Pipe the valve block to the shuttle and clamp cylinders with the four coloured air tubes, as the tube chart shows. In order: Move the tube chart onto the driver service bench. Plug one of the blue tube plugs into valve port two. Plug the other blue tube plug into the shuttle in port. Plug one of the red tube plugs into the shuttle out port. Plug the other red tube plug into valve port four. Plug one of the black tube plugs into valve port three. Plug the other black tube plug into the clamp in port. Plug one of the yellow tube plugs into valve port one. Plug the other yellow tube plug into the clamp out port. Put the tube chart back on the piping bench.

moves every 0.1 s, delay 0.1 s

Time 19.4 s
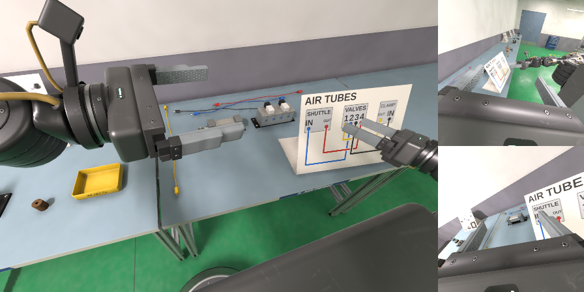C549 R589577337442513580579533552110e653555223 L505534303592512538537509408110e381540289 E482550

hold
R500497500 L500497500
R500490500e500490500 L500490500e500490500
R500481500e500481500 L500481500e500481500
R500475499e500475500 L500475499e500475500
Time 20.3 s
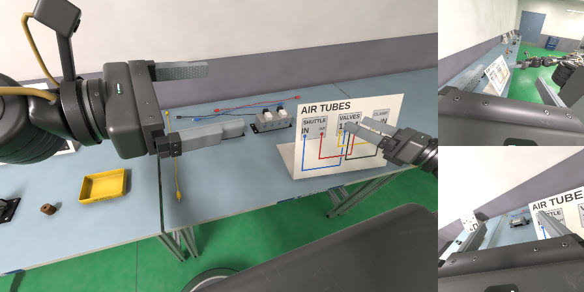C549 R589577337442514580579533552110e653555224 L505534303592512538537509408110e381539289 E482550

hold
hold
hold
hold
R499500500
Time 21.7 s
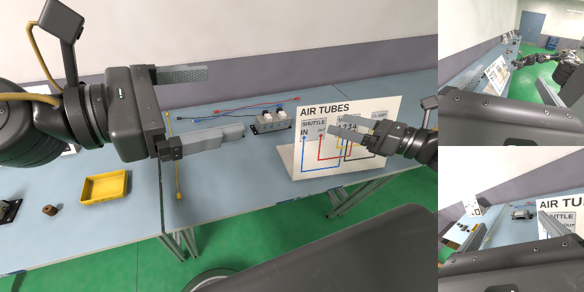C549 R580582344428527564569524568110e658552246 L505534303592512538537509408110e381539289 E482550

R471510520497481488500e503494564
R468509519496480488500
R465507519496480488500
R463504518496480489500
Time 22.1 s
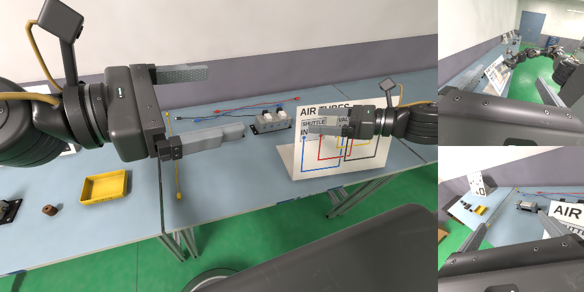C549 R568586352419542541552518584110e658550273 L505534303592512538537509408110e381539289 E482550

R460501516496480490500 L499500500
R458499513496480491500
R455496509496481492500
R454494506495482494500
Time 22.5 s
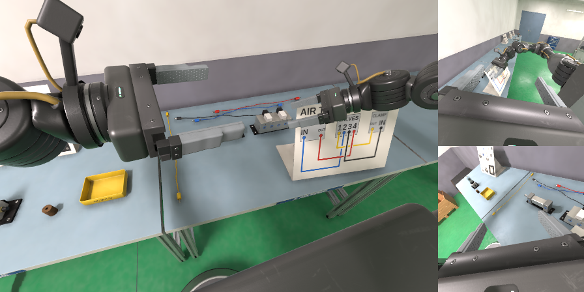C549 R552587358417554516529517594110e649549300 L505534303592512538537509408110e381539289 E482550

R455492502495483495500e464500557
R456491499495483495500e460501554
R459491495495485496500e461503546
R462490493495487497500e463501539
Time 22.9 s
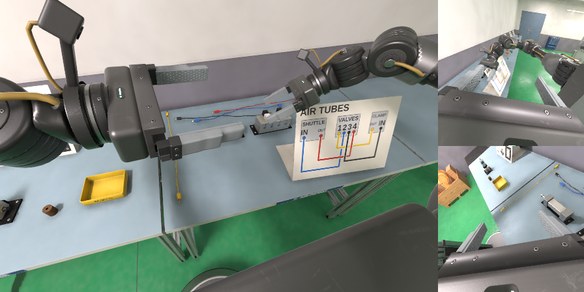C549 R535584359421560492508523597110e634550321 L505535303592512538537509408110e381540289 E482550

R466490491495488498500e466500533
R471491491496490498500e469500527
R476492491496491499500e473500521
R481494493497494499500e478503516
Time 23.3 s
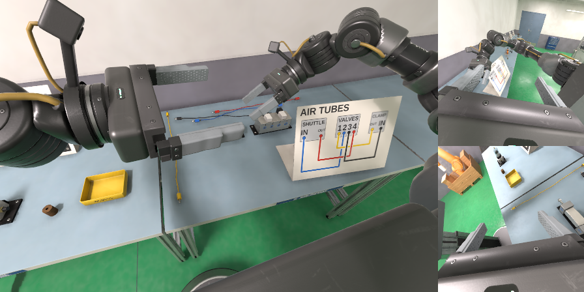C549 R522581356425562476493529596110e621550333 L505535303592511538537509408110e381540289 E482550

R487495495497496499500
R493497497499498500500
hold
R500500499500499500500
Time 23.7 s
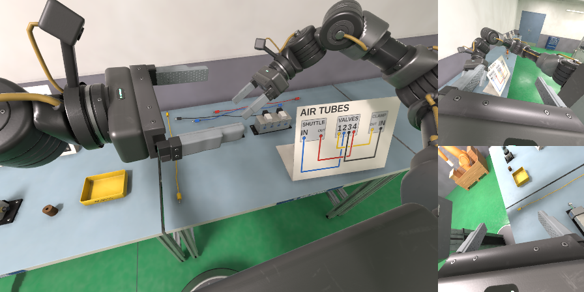C549 R517579354427561470488532594110e617550336 L505535303592511538537509408110e381540289 E482550

hold
hold
L498500501500499500496
L489502508498496501500
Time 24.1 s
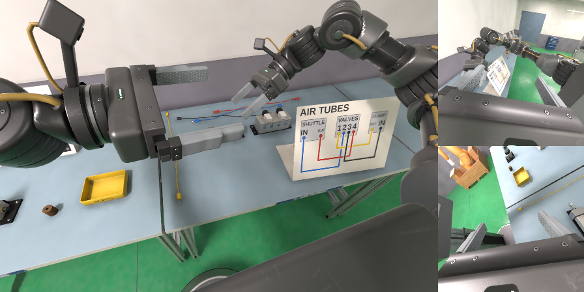C549 R517579354427561470488532594110e617550336 L505535303592512538537509408110e381540289 E482550

L478504516496493502489
L464507525493489503500
L454509532491485504492
L447512535490482505500
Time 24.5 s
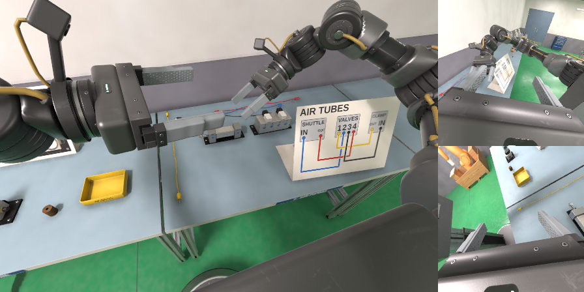C549 R517579354427561470488532594110e616550336 L495537311587517547547504412092e372538280 E482550

L444515536489481506491
L441518534489480506500
L440520532488480506492e480489470
L439523529488480506500
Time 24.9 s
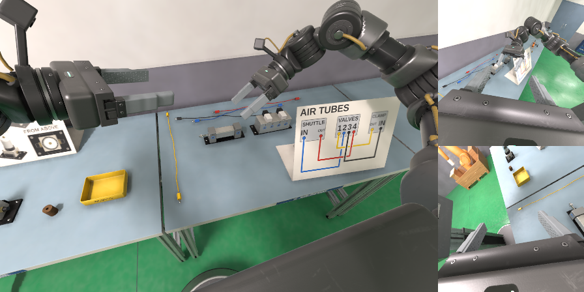C549 R517579354427561470488532594110e617550336 L473543325570531564568497427075e363534268 E482550

L439524527489480506492
L438527523489480506500
L438530520488480506491
L438532516488480506500
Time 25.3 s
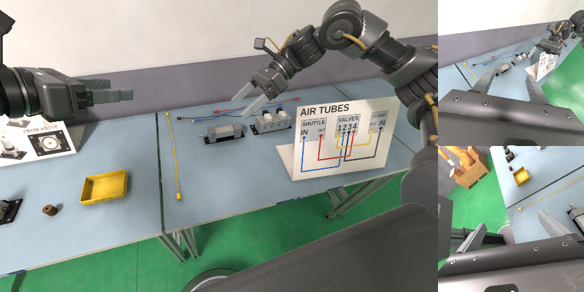C549 R517579354427561470488532594110e617550336 L448553335548547574586492449059e359533260 E482550

L440533513489480506492
L440535510489480506500e494501490
L441537507489481506492e495502491
L442537504490481505500e496503492
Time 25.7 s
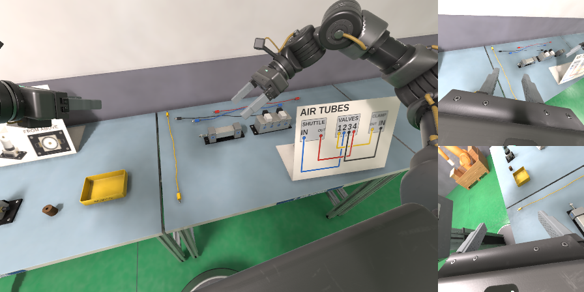C549 R517579354427561470488532594110e617550336 L424567340524561575596493474042e356534256 E482550

L445537501490482505495
L452533500491485505500
L460529499492487504500
L470522499494490503500e499502499
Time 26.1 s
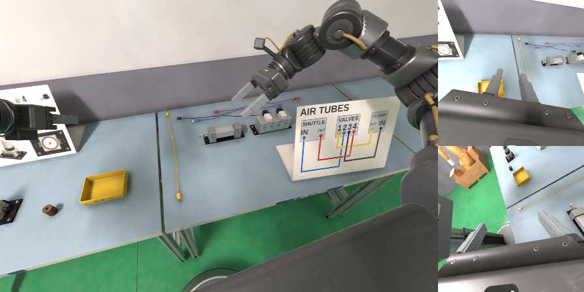C549 R517579354427561470488532594110e617550336 L403580341504572570600497497036e355537254 E482550

L479515499496493502500e500495498
L489507499e500493497
L496502499500499501497
L500500500500500501497
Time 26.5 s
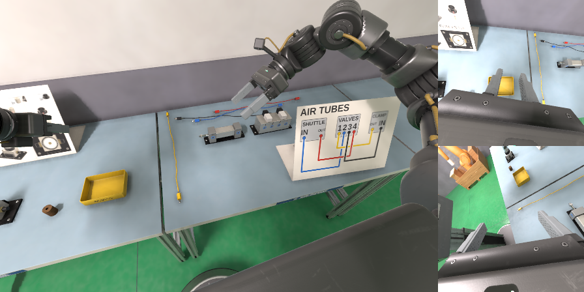C549 R517579354427561470488532594110e617550336 L396586340497575566600499506036e355536252 E482550

hold
hold
hold
hold
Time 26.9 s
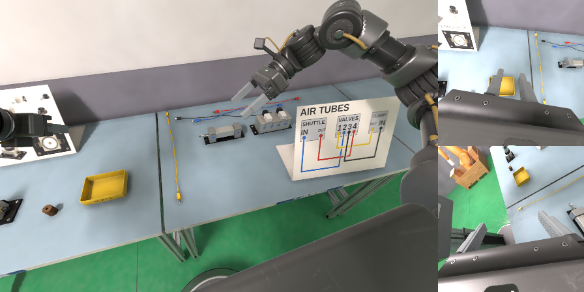C549 R517579354427561470488532594110e617550336 L396586340496575566600500506033e355535253 E482550

hold
B500500496
B500500490
B501500482
B502500474
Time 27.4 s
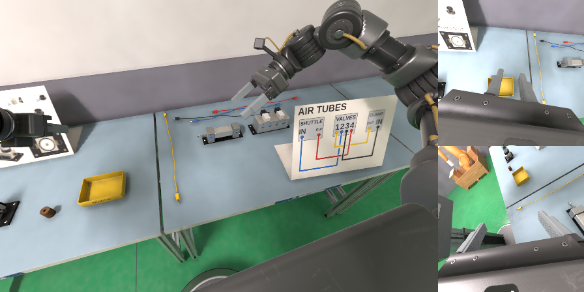C549 R517579354427561470488532594110e617550336 L396586340496575566600500506033e355535253 E482550

R502500500 B502500467
L501500501 B501500461
B502500454
R501499499500501500500 L502499500 B503500447
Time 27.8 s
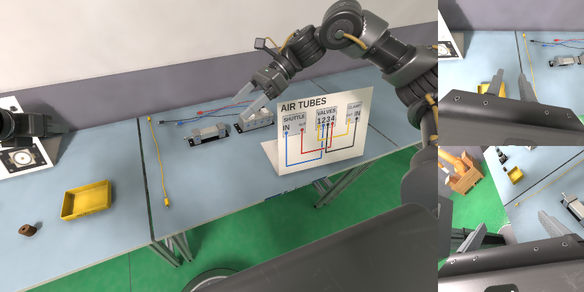C549 R517579354427561470488532594110e617550336 L396586341496575566600500506033e355535253 E482550

R501500500 B503500441
B503500436
B503500431
B503500427
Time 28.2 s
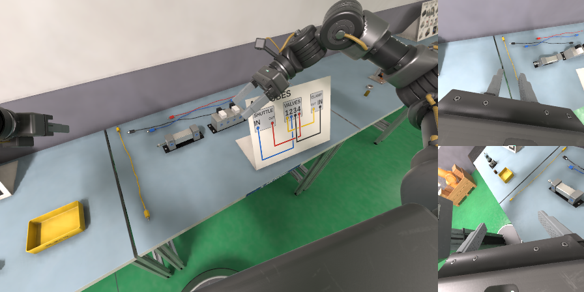C549 R518579354427561470488532594110e617550335 L396586341496575566600500506033e355535253 E482550

R501499499 B503500422
B504500419
B504500416
L501500501 B504500415
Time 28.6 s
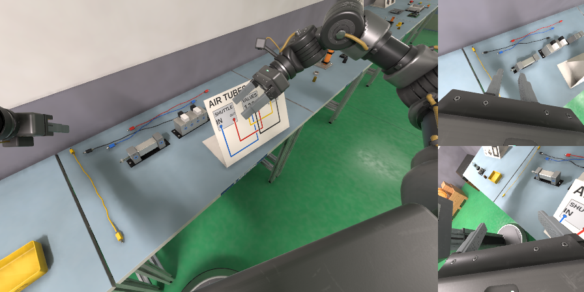C549 R518579354427561470488532594110e617550336 L396586341496575566600500506033e355535253 E482550

B504500414
B504500412
B504500413
B504500413
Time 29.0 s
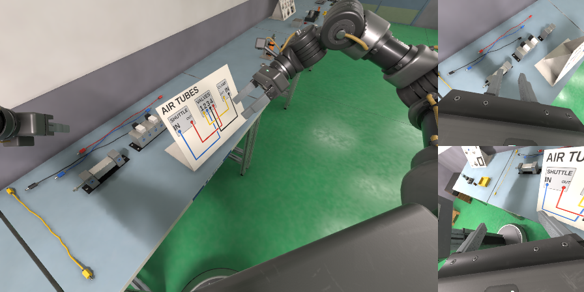C549 R518579354427561470488532594110e617550335 L396586341496575566600500506033e355535254 E482550

B504500414
B504500417
B504500419
B504500422
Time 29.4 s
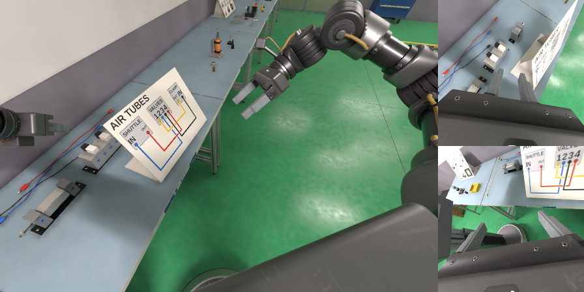C549 R518579354427561470488532594110e617550335 L396586341496575566600500506033e355535254 E482550

B504500426
B504500431
B503500436
L499500499 B503500441
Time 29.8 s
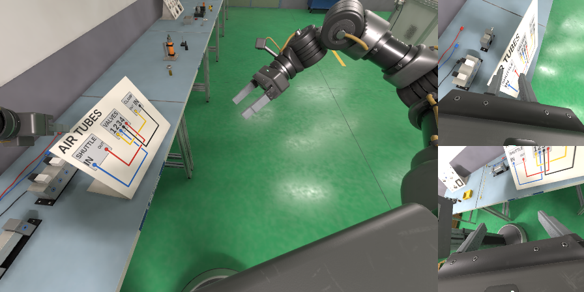C549 R518579354427561470488532594110e617550335 L396586341496575566600500506033e355535253 E482550

R499500499 L499499498 B503500446
B502500453
R499500500 B502500460
L499500499 B502500467
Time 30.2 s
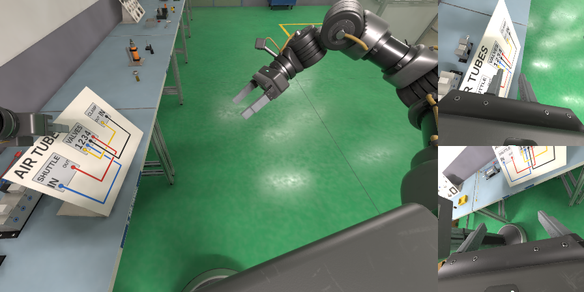C549 R517579354427561470488532594110e617550336 L396586341496575566600500506033e355535253 E482550

B502500474
B501500481
R499500500 L499500499 B500500489
R498500499 L499500498 B501500496
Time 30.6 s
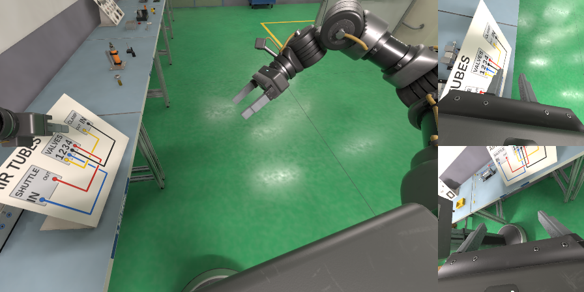C549 R517579354427561470488532594110e617550335 L396586340496575566600500506033e355535253 E482550

B508500500
B519500501
B531500500
B541500499
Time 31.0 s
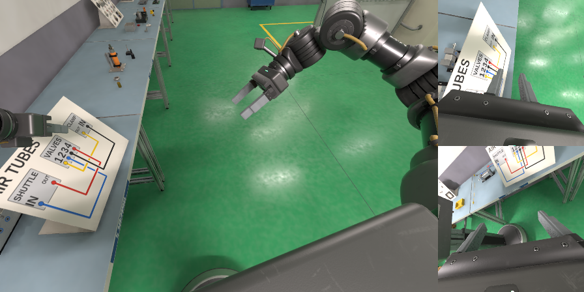C549 R517578354427561471488531594110e617550337 L396585341496575566600500506033e354536254 E482550

B551500499
B559500499
R500500501500499500500 B564500499
B568500499
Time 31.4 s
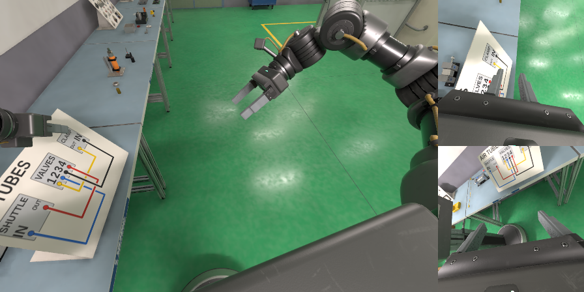C549 R517579354427561470488532594110e617550336 L396585340496575566600500506033e354536253 E482550

B569500500
B566500500
B564500500
B558500500
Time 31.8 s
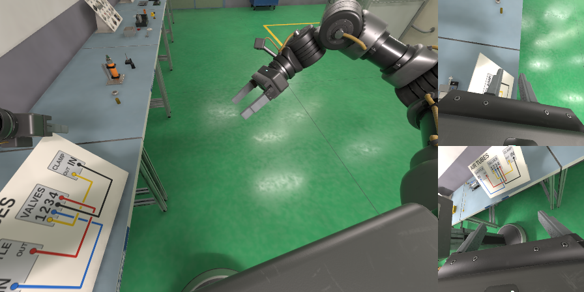C550 R517579354427561470488532594110e617550335 L396586340496575566600500506033e355535252 E482550

B549500500
B540500500
B529500500
B517500500
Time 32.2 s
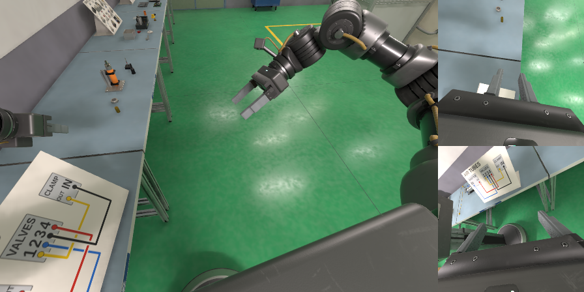C550 R517579353427561469488532594110e617550335 L396586340496575566600500506033e355535252 E482550

B507500502
B502500508
B502500518
B504500529
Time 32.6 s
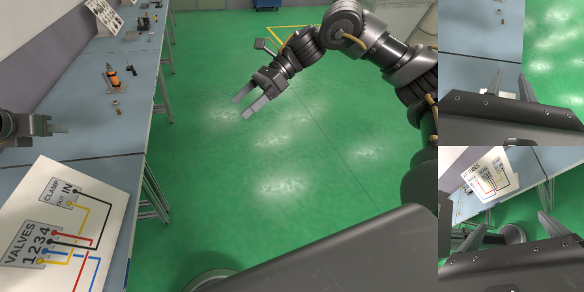C549 R517579354427561470488532594110e616550337 L396585340496575566600500506033e354535254 E482550

R497501502 L497502501 B506500540
L497502501500499499500 B508500548
R498500500 B510500556
R499499498 L499499498 B512501563
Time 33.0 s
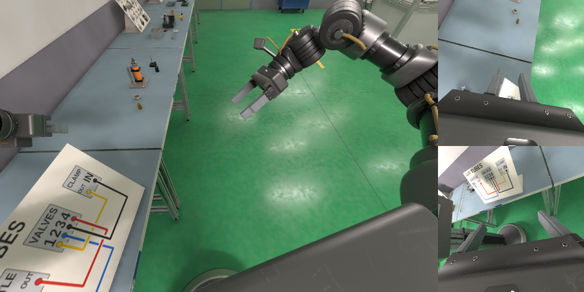C549 R517579354427561470488532594110e617550336 L396586340496575566600500507033e355536253 E482550

B513501570
R498500500 B513501574
B514501577
B515501582
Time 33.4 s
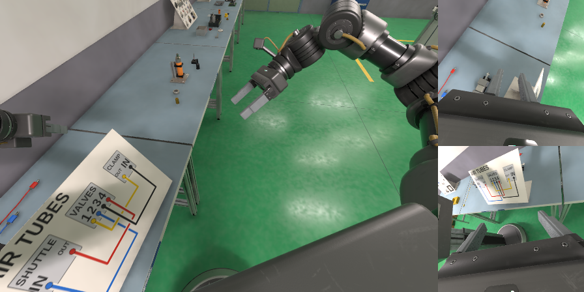C549 R517579354427561470488532594110e616550336 L395586340496575566600500506033e354536252 E482550

B515501584
L499500499 B514501583
B514501581
B515501580
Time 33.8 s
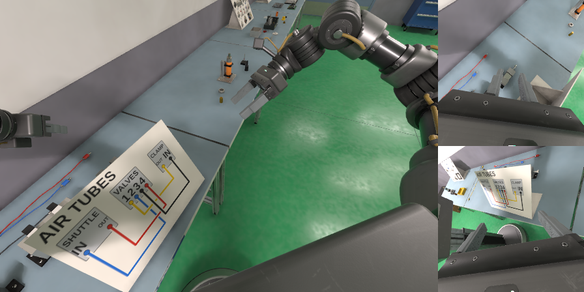C549 R517579354427561470488532594110e616550336 L395586340496575566600500506033e354536252 E482550

B514501575
B513501571
B511501564
L501499499 B510501557
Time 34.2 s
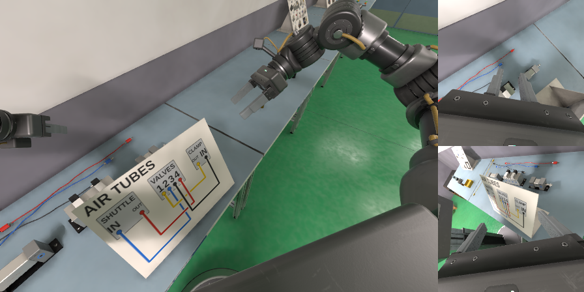C549 R517579354427561470488532594110e616550336 L395586340496575566600500506033e355536252 E482550

R501499499 B508501548
L502499500 B507501539
R502500500 B506501530
R502500500 B504500520
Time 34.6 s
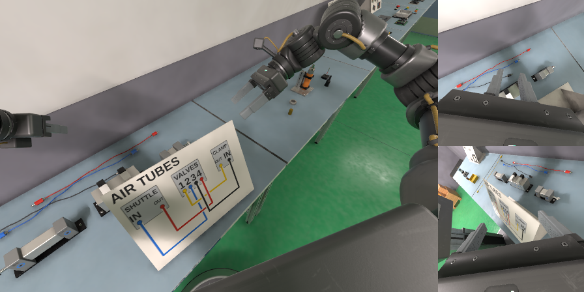C549 R517579354427561470488532594110e616550336 L396586340496575566600500506033e355536253 E482550

L501500501 B501500509
R502500499 L502499501
hold
hold
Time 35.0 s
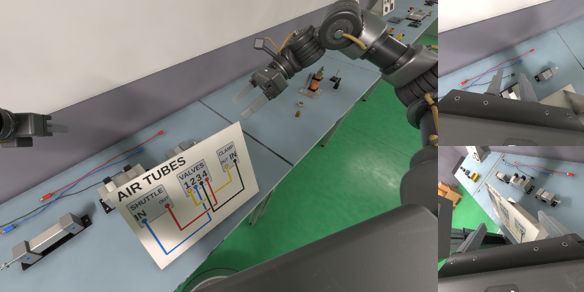C549 R517579354427561470488532594110e616550336 L396586340496575566600500506033e355536253 E482550

hold
L499501500
hold
hold
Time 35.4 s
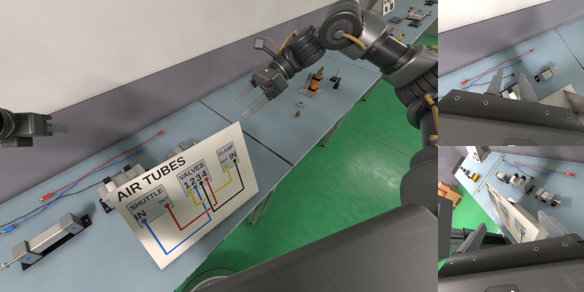C549 R517579354427561470488532594110e617550336 L396586340496575566600500506033e355536253 E482550

hold
hold
hold
E506500
E527500
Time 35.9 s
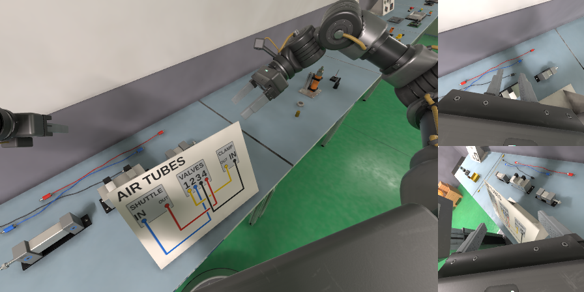C549 R517579354427561470488532594110e617550336 L396586340496575566600500506033e355536253 E482550

E558500
E586500
E600500
E593500
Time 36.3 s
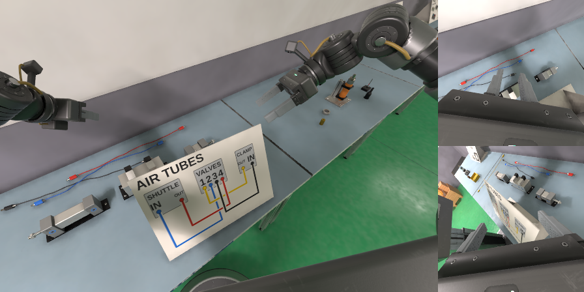C549 R546579347422561488510532594110e638550306 L425586363512575565598500483033e364536288 E495550

E565500
hold
hold
hold
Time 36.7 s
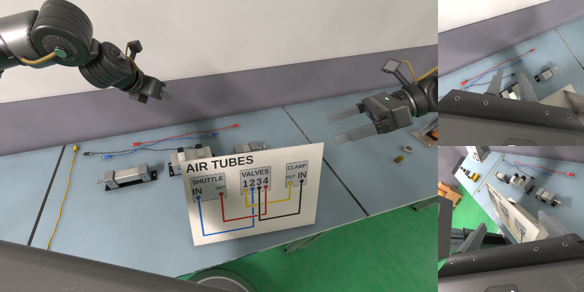C549 R575579332422561510535532588110e653550267 L463586380529575559590500457033e385536324 E511550

hold
hold
hold
R489503502498494498489
R477507505495487497470
